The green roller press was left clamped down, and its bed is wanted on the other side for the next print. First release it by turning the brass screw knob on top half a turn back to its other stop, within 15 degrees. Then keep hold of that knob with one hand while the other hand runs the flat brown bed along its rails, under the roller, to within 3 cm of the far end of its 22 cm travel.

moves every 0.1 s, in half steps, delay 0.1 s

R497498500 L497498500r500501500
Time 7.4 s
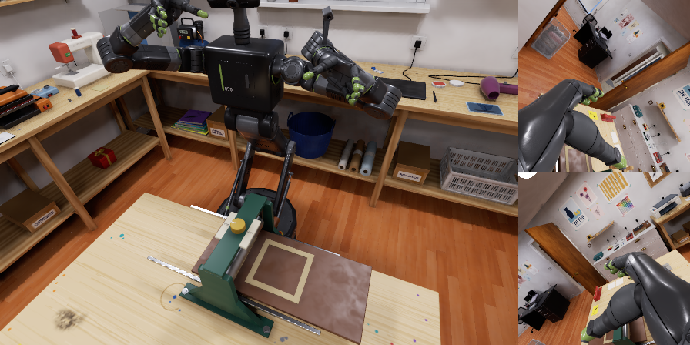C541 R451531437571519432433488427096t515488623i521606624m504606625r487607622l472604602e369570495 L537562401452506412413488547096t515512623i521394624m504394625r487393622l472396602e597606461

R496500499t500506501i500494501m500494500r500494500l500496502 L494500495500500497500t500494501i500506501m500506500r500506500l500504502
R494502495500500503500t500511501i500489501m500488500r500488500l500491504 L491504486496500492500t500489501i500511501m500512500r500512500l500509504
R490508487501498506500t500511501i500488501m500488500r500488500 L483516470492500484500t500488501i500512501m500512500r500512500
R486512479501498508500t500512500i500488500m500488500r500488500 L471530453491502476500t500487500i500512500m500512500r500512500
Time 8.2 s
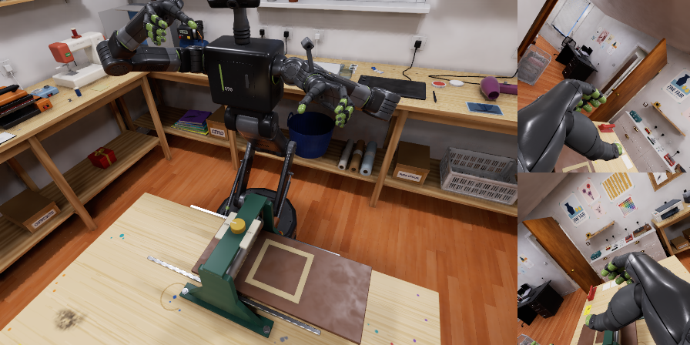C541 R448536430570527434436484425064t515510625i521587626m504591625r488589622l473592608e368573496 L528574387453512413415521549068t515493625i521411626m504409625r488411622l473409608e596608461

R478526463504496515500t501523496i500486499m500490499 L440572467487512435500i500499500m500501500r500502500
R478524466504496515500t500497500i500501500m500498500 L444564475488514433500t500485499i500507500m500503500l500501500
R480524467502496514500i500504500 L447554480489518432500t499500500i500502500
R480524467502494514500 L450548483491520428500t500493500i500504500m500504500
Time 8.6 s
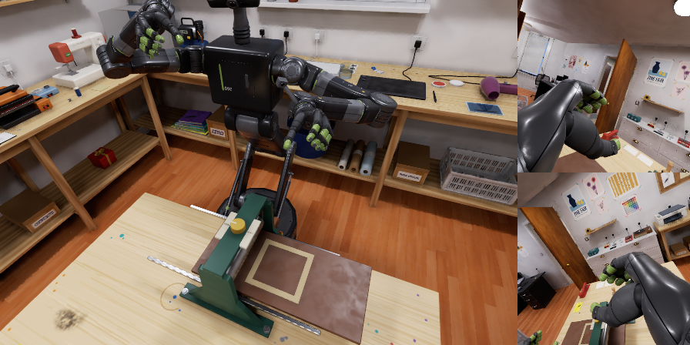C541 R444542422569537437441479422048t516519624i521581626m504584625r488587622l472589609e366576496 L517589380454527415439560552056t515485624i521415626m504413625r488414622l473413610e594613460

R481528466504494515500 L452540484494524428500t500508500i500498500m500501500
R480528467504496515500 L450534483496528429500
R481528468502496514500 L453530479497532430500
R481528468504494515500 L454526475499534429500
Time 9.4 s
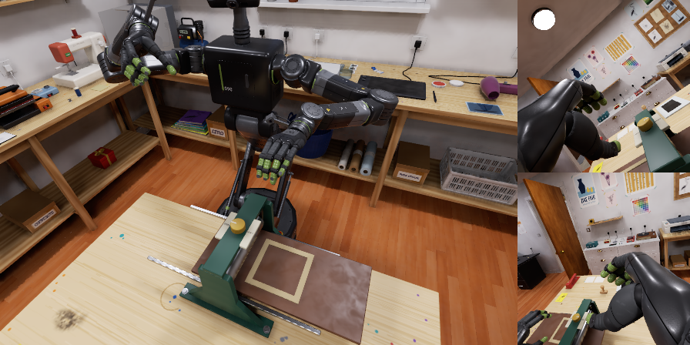C541 R437555408564553445452471417063t515508625i521586626m504586625r488587622l472589609e365580496 L499606370466566433539575553062t515492624i521414626m504415625r488414622l473412609e592607455

R488522483503496510500 L471506476508536456500
R489522482503494510500 L472506477508538456500
R489522482503494510500 L471506478509542459500
R487524480503496510500 L471508478511544458500
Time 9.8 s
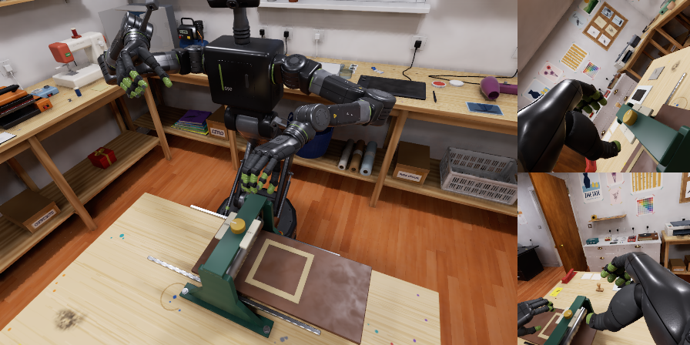C541 R434560403562559448458470415063t515508625i521586626m504586625r488587622l472589609e365582495 L493610365474579445573553542062t515492624i521414626m504415625r488414622l473412609e586603447

R486526479503496510500 L470510477513548457500
R487530478503494512500 L468512476515554454500
R486532479503492512500 L468514476517556458500
R487530480504492511500 L470514480519556462500
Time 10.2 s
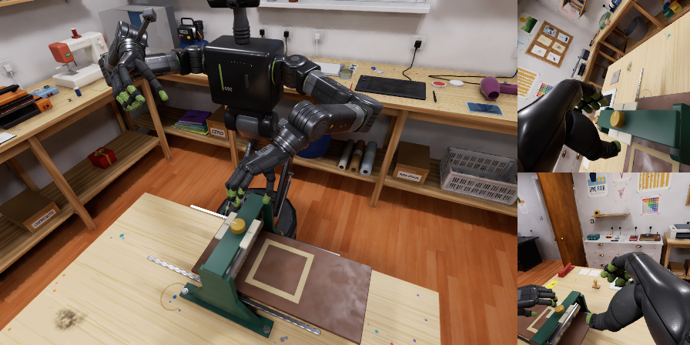C541 R432566398559565452464468412063t515508625i521586626m504586625r488587622l472589609e366583494 L488613360484591462596524515062t515492624i521414626m504415625r488414622l473412609e571600435

R488526483503494510500 L478512483517548468500
R492522487501496508500 L482508487515540474500
R493516492502496507500 L489506492512530481500
R495510496 L492504497508520489500
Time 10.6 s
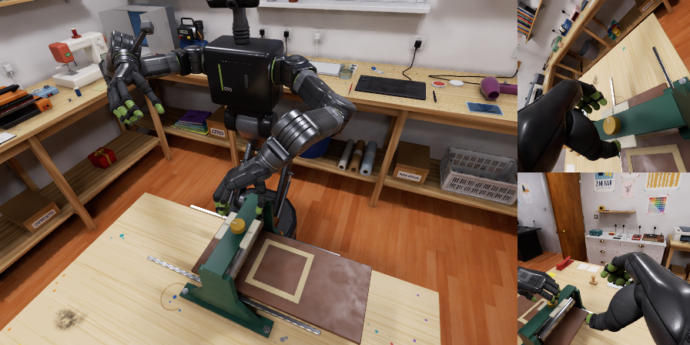C541 R430572394556570456470468410063t515508625i521586626m504586625r488587622l472589609e367585493 L484616356493597477599503484062t515492624i521414626m504415625r488414622l473412609e548594425

L497502500505510494500
R500500503499500502500
hold
hold
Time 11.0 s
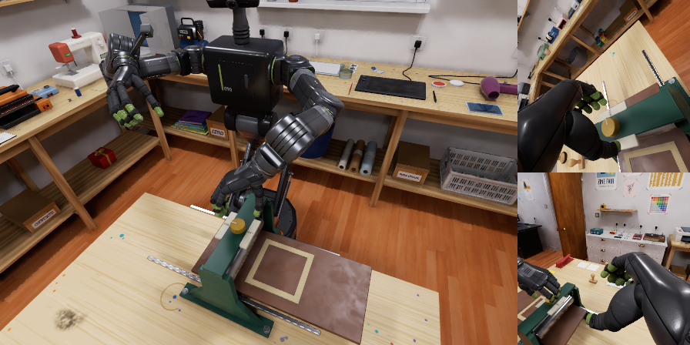C541 R429574394556571457471468410063t515508625i521586626m504586625r488587622l472589609e367585493 L483617356495598481597500477062t515492624i521414626m504415625r488414622l473412609e538590423

hold
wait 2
R498496506 L498496506
hold
hold
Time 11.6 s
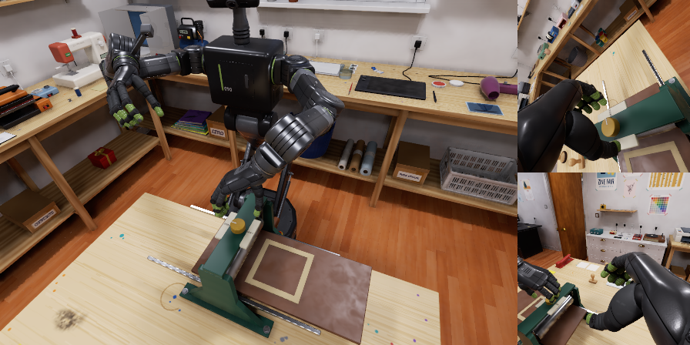C541 R429574394556571457471468410063t515508625i521586626m504586625r488587622l472589609e367585493 L483617356496598481597500478062t515492624i521414626m504415625r488414622l473412609e539590423

hold
hold
L496506495t500494500i500504500m500505500r500505500l500505500
L491516486
L489524484i500504500m500505500r500505500
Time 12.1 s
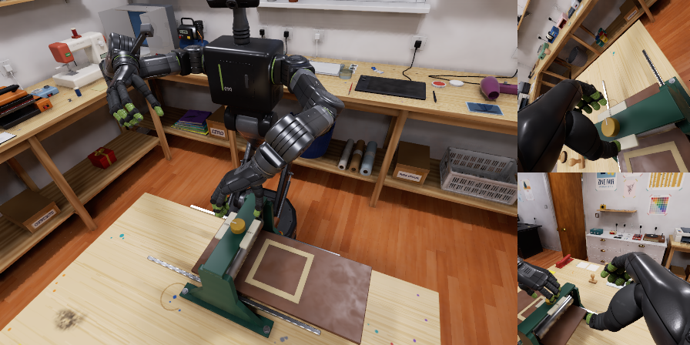C541 R429573394556571457471468410063t515508625i521586626m504586625r488587622l472589609e367585493 L483617355495598481597500478061t515491624i521415626m504415625r488415622l473414609e538591423

L491526488t500496500i500504500m500505500r500505500l500504500
L495520494t500496500i500505500m500505500r500505500l500504500
L497514498t500496500i500505500m500505500r500505500l500504500
L499506502t500496500i500505500m500505500r500505500l500504500
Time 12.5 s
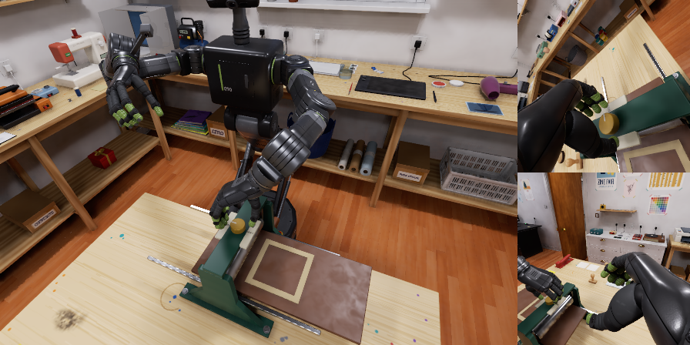C541 R429574394556571457471468410063t515508625i521586626m504586625r488587622l472589609e367585493 L481623352496598481597500478048t515485624i521421626m504423625r488422622l473420609e533591422

L500502503t500496500i500506500m500505500r500505500l500504500
L500498503t500496500i500506500m500505500r500505500l500504500
Lt500496500i500506500m500505500r500505500l500504500
Lt500496500i500506500m500505500r500505500l500504500
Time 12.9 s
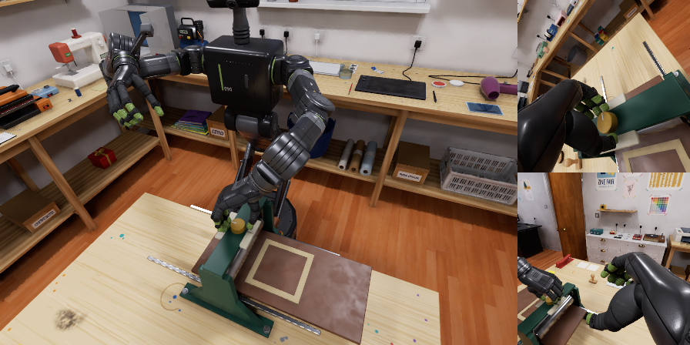C541 R429573394556571457471468410063t515508625i521586626m504586625r488587622l472589609e367585493 L481624352496598481597500478037t515480624i521428626m504429625r488428622l473425609e532592422

Lt500496500i500506500m500500499r500505500l500504500
Lt500496500i500501500m500499500r500505500l500504500
Lt501486497i500509498m500505499r500505500l500507500
Lt502473491i499516494m500509497
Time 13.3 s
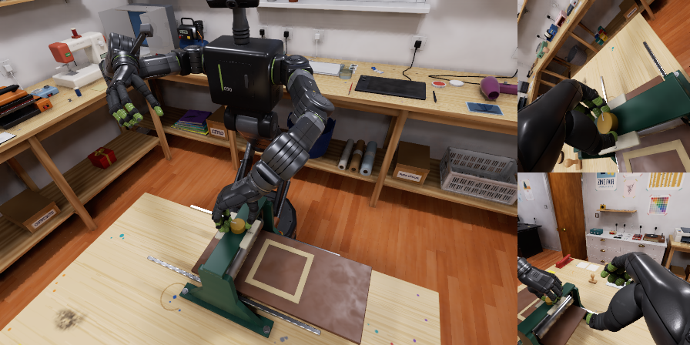C541 R429573394556571457471468410063t515508625i521586626m504586625r488587622l472589609e367585493 L481624352496598481597500478032t515477625i521431626m504430625r488434622l473430609e532592422

Lt502473491i499518494m500510497
Lt502473491i499519494m500511497r500503500l500503500
L499496504500494500500r500502500
L498496503501482498500t503473491
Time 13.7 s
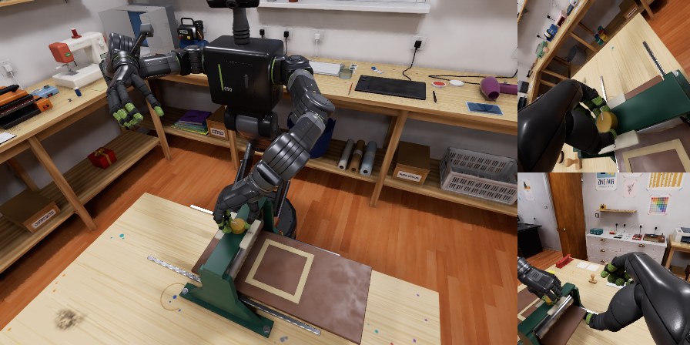C541 R429573394556571457471468410063t515508625i521586626m504586625r488587622l472589609e367585493 L481624352496598481597500478028t515474624i521432626m504431625r488438622l473436609e532592422

L498496503504462498500t503470489i499520494m501511496
L496496502507440500500t504468488i499521493e554514505
L496496502509424502500m501512496
L496496502510416503500t504465486i499522492
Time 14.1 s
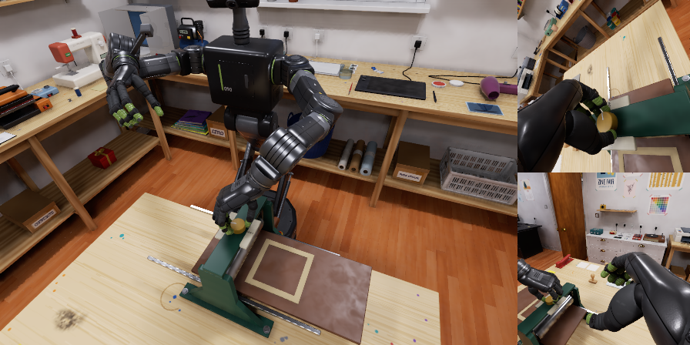C541 R429574394556571457471468410063t515508625i521586626m504586625r488587622l472589609e367585493 L481624352501599483600500503027t515474624i521432626m504431626r488439622l472437609e540594423

L497496500509412504500t504464484i498524491m501513495
L497496500510410507500t505462483m501514495e525484504
L497496500510408507500
L497496500508408509500i500525491
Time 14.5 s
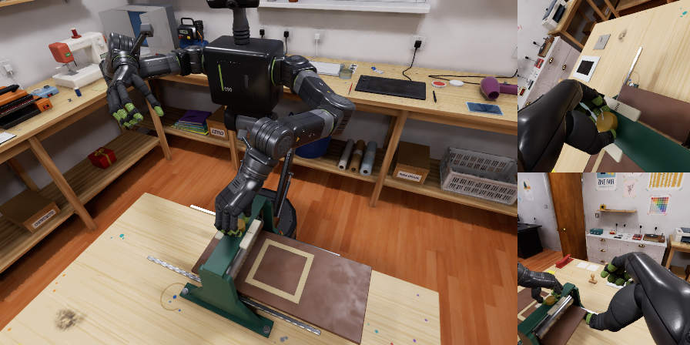C541 R429573394556571457471468410063t515508625i521586626m504586625r488587622l472589609e367585493 L480624352506600492580500560027t515474624i520432626m504431625r488439622l472437609e548594425

L497496500507408510500
L499496502504410511500
L499496502503410512500
R498498503 L499496502502410511500
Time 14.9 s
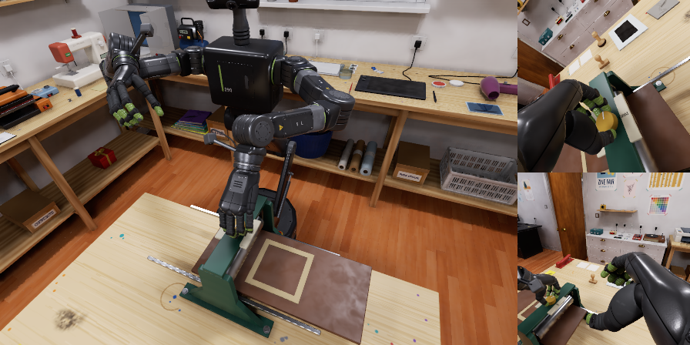C541 R429573394556571457471468410063t515508625i521586626m504586625r488587622l472589609e367585493 L480624351502600499528500596027t515474624i523432626m504431625r488439622l472437609e547591424

L499496502500410513500
L499496502499408512500e439488494
L500496503496410512500
L500496503494410511500
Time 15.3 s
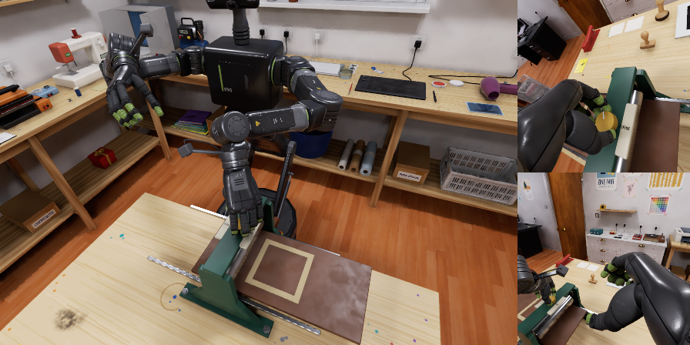C541 R429573394556571457471468410063t515508625i521586626m504586625r488587622l472589609e367585493 L480624351494600498465500594027t514474624i524433626m504431625r488439622l472437609e537590423

L500496503493410510500
L499496504492412507500
L499496504492420507500t508463483i496524491
L499496504491430506500
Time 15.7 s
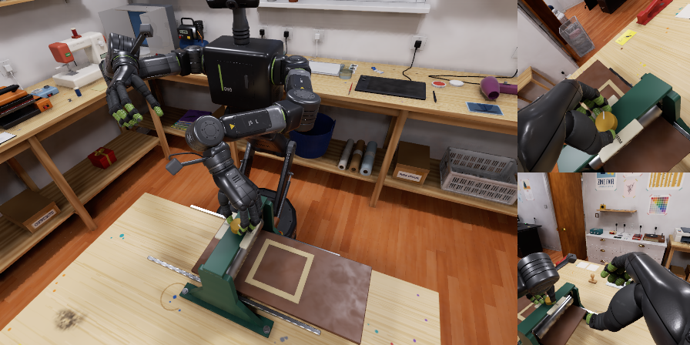C541 R429574394556571457471468410063t515508625i521586626m504586625r488587622l472589609e367585493 L480624350493599488416500555027t514474624i524433626m504431625r488439622l472437609e521589423

L499496504492448504500
L499496504494464501500
L499496504497478500500
hold
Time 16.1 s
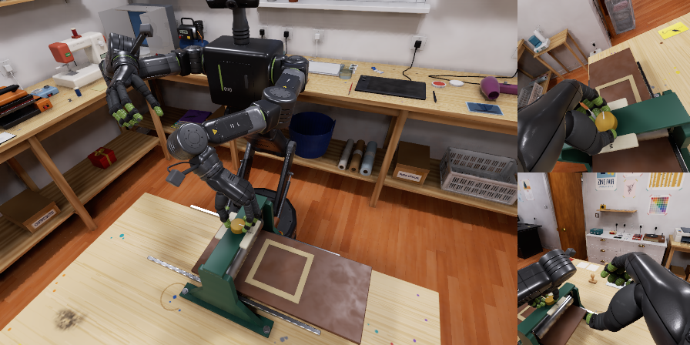C541 R429573394556571457471468410063t515508625i521586626m504586625r488587622l472589609e367585493 L480624350497598481402500518027t515474624i521432626m504431625r488439622l472437609e506588425

hold
hold
Lt504480494i499513496m500508498
L501494506t499500500i500500501m500501500
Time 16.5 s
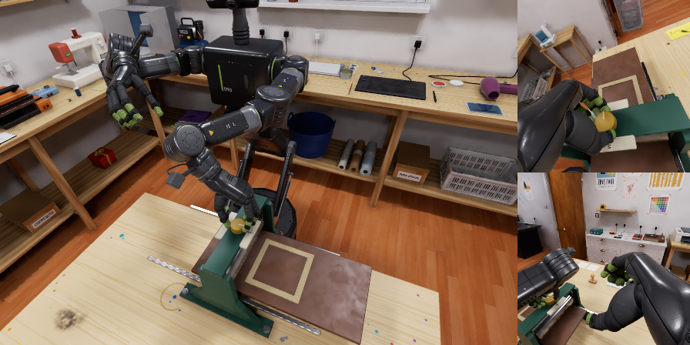C541 R429573394556571457471468410063t515508625i521586626m504586625r488587622l472589609e367585493 L480624350498598481401501514027t514474624i521432626m504431625r488439622l472437609e503587426

Lt500501500i500499500m500499500r500499500l500499500
Lt500501500i500498500m500499500r500498500l500498500
Lt500501500i500498499m500498500r500497500l500497500
Lt500502500m500498500r500496500l500496500
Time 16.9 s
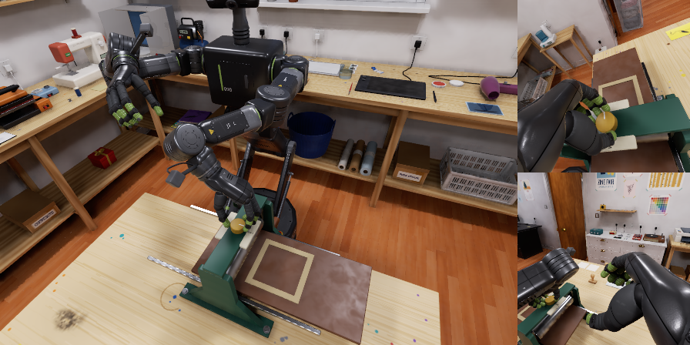C541 R429573394556571457471468410063t515508625i521586626m504586625r488587622l472589609e367585493 L480624350498598481401500514032t514476624i522429626m504428626r488438622l472436609e503587426

L500498503t500509500i499493499m500492500r500490500l500489500
Li499492499m500492500r500489500l500487500
Lt501506500i499495500m500495500r500489500l500489500
Lt501501500i500499500m500501500r500493500
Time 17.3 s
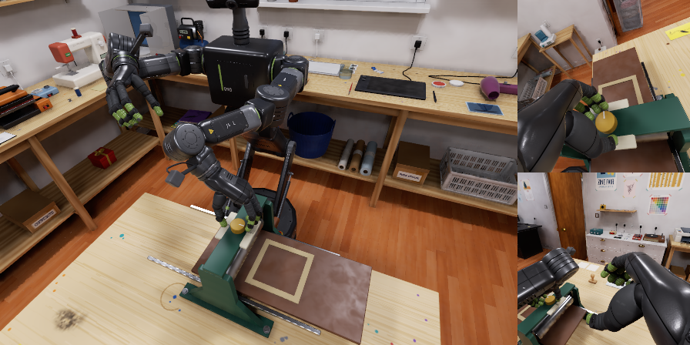C541 R429573394556571457471468410063t515508625i521586626m504586625r488587622l472589609e367585493 L480624350498598481401500514047t514484624i521422625m504421626r488427622l472424610e503587426

L504492505
L506482509
L514466511497506500500
L529450512496514499500e568480483
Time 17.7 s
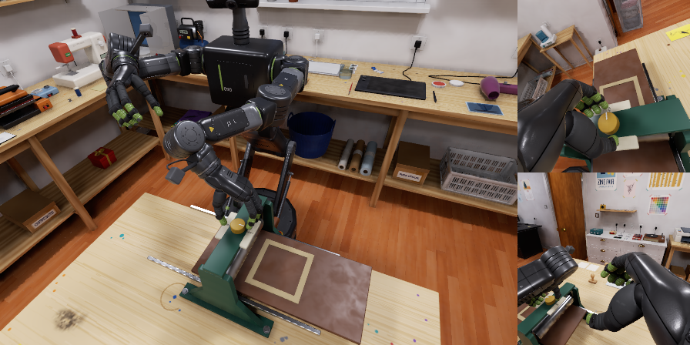C541 R429573394556571457471468410063t515508625i521586626m504586625r488587622l472589609e367585493 L480621351498598480401500514046t515484624i521422625m504423626r488422622l472420610e504587426

R507496500 L551440506494526495500e601476486
R514496495 L577440498490540493500
R526496485 L597448488489552492500
R538498473 L610458477488556489500
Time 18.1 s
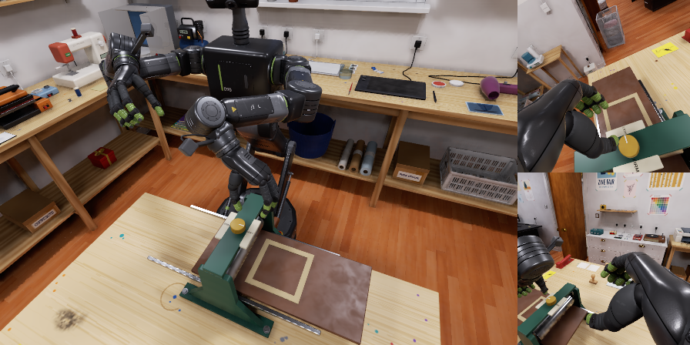C541 R430573393556571457471468410063t515508625i521586626m504586625r488587622l472589609e368585492 L492610351496597475407506536046t515484624i521422625m504423626r488422622l472420610e524583423

R553498463 L614468468485558486500
R562496454500500500500e530492473 L617476461484558485500e639506535
R569494449e566486452 L616480460484558485500e631508546
R570494447500500500500 L615484457483558482500
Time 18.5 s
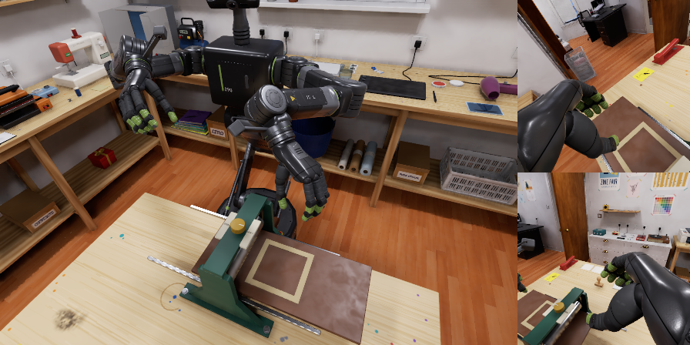C541 R442573384556571457471468410063t515508625i521586626m504586625r488587622l472589609e376582485 L516604343494594468430519569046t515484624i521422625m504423626r488422622l472420610e555584427

R573494447 L614488456482556481500
R571496446 L613492453482556481500
R571494449500500500500 L610494450483556480500
R567494451e593468473 L606496449483554480500
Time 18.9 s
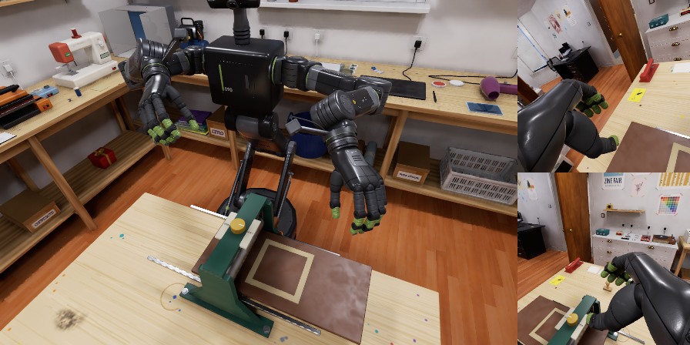C541 R457573373556571458472469409063t515508625i521586626m504586625r488587622l472589609e393579476 L540603333492591460467535587046t515484624i521422625m504423626r488422622l472420610e576587438

R558496456e585464484 L593496453483550480500
R546494465497500500500e577464491 L577496461483544482500
R538494473e573474493 L565494467485538484500
R527494480e565488494 L549498475488528486500
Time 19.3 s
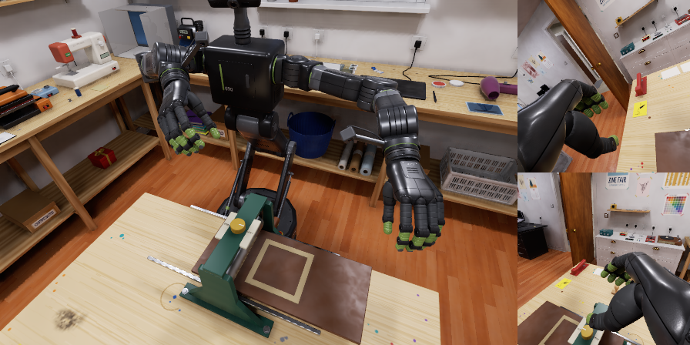C541 R470572364556572459473469409063t515508625i521586626m504586625r488587622l472589609e410572472 L559603324490588454504547588046t515484624i521422625m504423626r488422622l472420610e581589442

R520494487e554492495 L533494482488520489500
R509496494e534498498 L515496494492512494500
Re518500499 L503498500
hold
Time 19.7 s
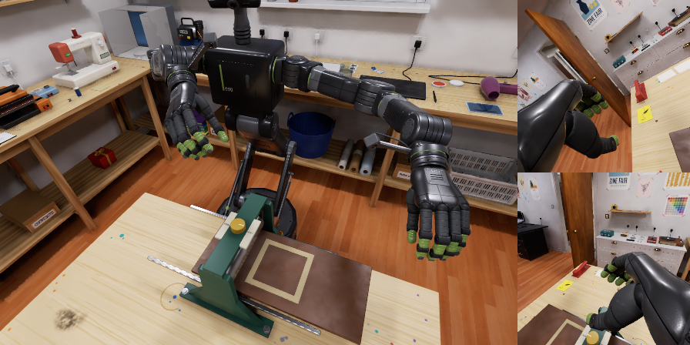C541 R474572360556571458473468409063t515508625i521586626m504586625r488587622l472589609e419571471 L565602320489586450518552584046t515484624i521422625m504423626r488422622l472420610e579590440

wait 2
L499496504
hold
R500498507
L498494506
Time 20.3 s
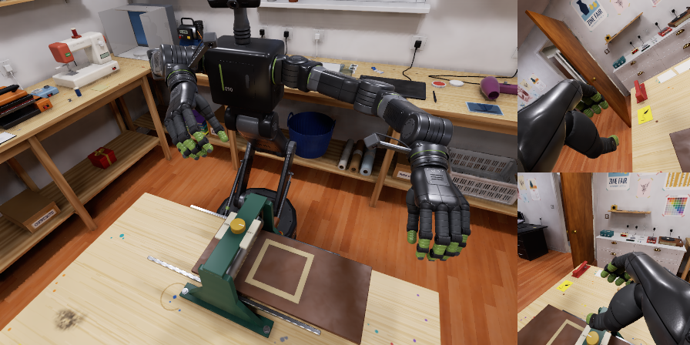C541 R473572360556571458472468409063t515508625i521586626m504586625r488587622l472589609e420570471 L565602320489586449518552584046t515484624i521422625m504423626r488422622l472420610e579590440

R498498506
L498496506
hold
hold
R499500504 L499500504
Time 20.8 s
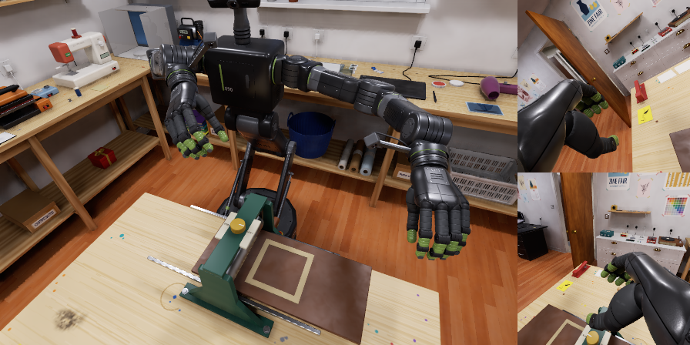C541 R474572361556571458472468409063t515508625i521586626m504586625r488587622l472589609e419570471 L565602320489586449518552584046t515484624i521422625m504423626r488422622l472420610e579590440

R498510503e504510498 L498508503501500498500e495518494
R498524503e501522496 L498520503e492540491
R498536503501500498500e496532495 L496536502e494554491
R498544503e494536495 L499544502e498560493
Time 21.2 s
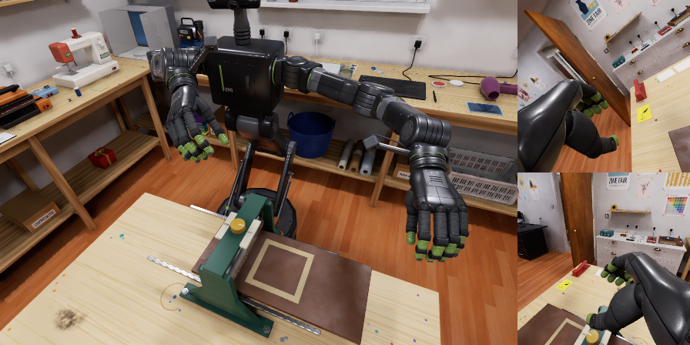C541 R473574360556571458472468409063t515508625i521586626m504586625r488587622l472589609e419572471 L565604320490586450518551584046t515484624i521422625m504423626r488422622l472420610e579594440

R498546503e492542494 L498546503e498562493
R499538504e493540492 L499540504e500556493
R499538504e493540492 L498538503500500500500e498556493
R498542503e492542491 L498540503e497558490
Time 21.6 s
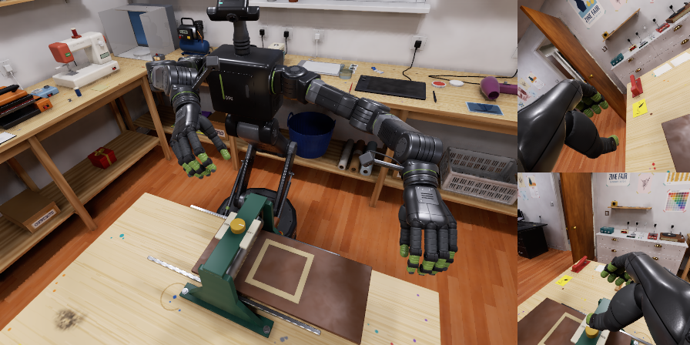C541 R473584360557571458472469409063t515508625i521586626m504586625r488587622l472589609e416580470 L565615320490586450518551584046t515484624i521422625m504423626r488422622l472420610e579606439

R498544503e490544490 L498544503e499558492
R498540503e492542491 L498538503e500554493
R498540503e490542490 L498538503e500554493
R499540504e491542488 L498540503e499556492
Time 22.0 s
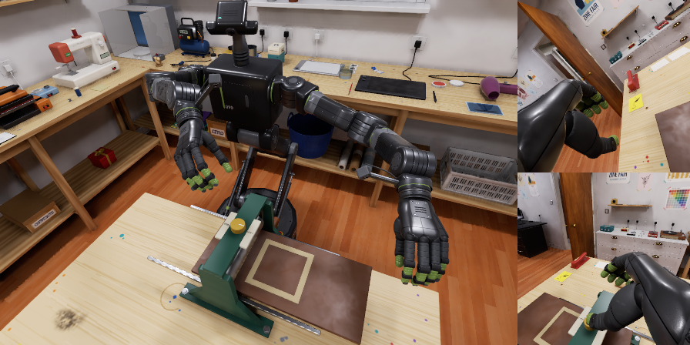C541 R473594360557571458472469409063t515508625i521586626m504586625r488587622l472589609e413589468 L565624319490586450518551584046t515484624i521422625m504423626r488422622l472420610e579618438

R499538504e491540488 L499538504e499554492
R499532504e493534490 L499532504e500548493
R499532504e493536490 L499532504e500546493
R498532506e493536490 L498530503e499544492
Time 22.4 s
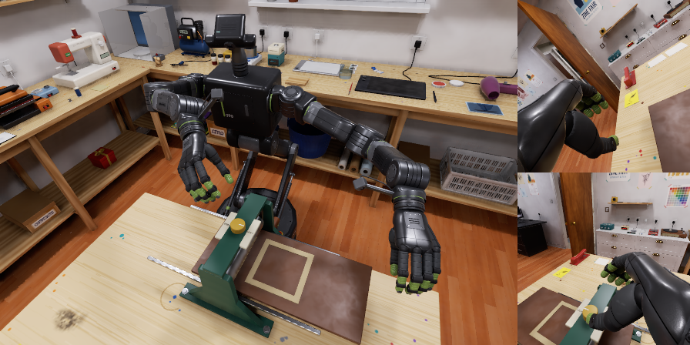C541 R473602360557571458472469409063t515508625i521586626m504586625r488587622l472589609e409597466 L565632319490586450518551584046t515484624i521422625m504423626r488422622l472420610e580629437

R499530504e493534490 L498528503e499542492
R499530504e493532490 L498528503e499544492
R499530504e493534490 L499530504e499548492
R499528504e491534488 L499528504e499548492
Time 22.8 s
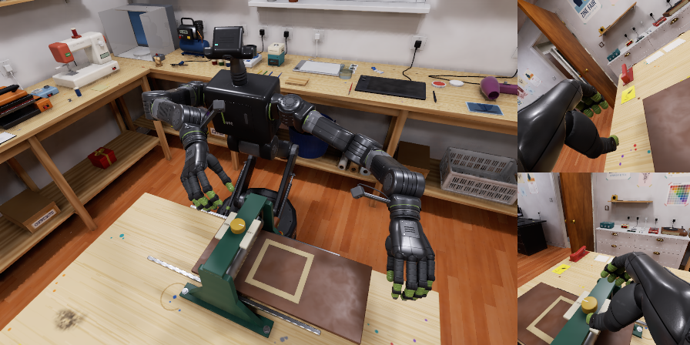C541 R473609360557571458472469409063t515508625i521586626m504586625r488587622l472589609e406603464 L565639319490586450518551584046t515484624i521422625m504423626r488422622l472420610e580638436

R500524507e491534488 L501524506e499550492
R501518508e494532488 L501516506e497550488
R501504508e499520492 L501502506499500502500e494536488
R501496508 Le493518492
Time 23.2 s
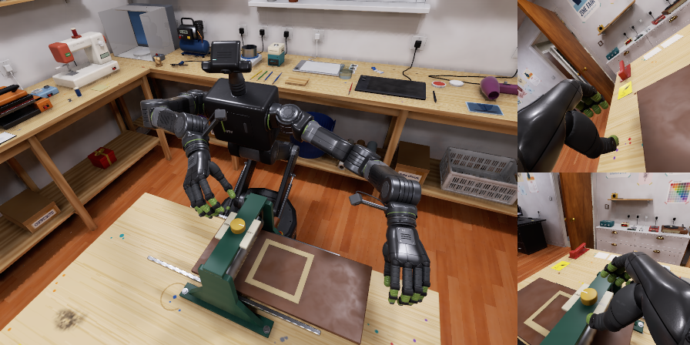C541 R473615360557571458472469409063t515508625i521586626m504586625r488587622l472589609e404610462 L565645320490586450518551584046t515484624i521422625m504423626r488422622l472420610e580648435

R500490507497500500500 L498490506
L498498506
hold
hold
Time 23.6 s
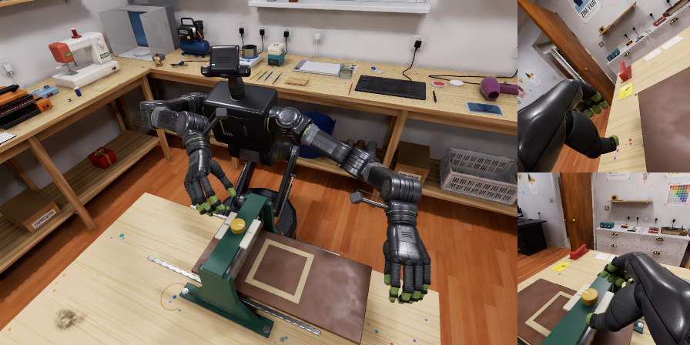C541 R474614361556571458472468409063t515508625i521586626m504586625r488587622l472589609e403610462 L565644320489586450518552584046t515484624i521422625m504423626r488422622l472420610e580650434

R508508489t500502500i500498500m500497500r500497500l500499500e526500492 L499504502500508500500t500496500i500503500m500504500r500503500l500502500
R520514477500498500500t500503500i500496500m500495500r500495500l500497500e546498489 L500508503500516500500t500490500i500509500m500510500r500509500l500507500
R530520467m500495500r500495500 L504516501500524500500t500488500i500512500m500513500r500512500l500510500
R531528463t500503500i500496500m500495500r500495500l500496500 L503524500500528500500t500489500i500512500m500513500r500512500l500510500
